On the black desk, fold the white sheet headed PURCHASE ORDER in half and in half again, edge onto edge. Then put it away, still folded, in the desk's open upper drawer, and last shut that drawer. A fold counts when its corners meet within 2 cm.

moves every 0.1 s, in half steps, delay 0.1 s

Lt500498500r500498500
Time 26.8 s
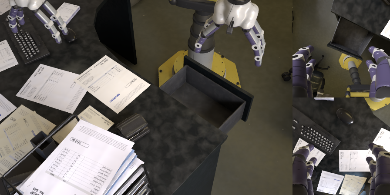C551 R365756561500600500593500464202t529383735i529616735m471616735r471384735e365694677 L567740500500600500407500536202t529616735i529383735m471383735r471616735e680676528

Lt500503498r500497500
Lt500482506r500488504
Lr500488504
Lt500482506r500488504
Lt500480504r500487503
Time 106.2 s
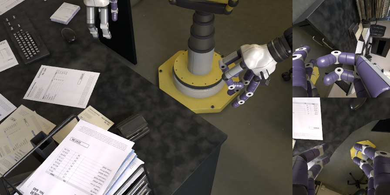C551 R440755562500600500516500599095t529440735i529560734m471561735r471440734e379676663 L554761476423564499436423500063t529460651i529372730m471383734r471466656e723724529

done
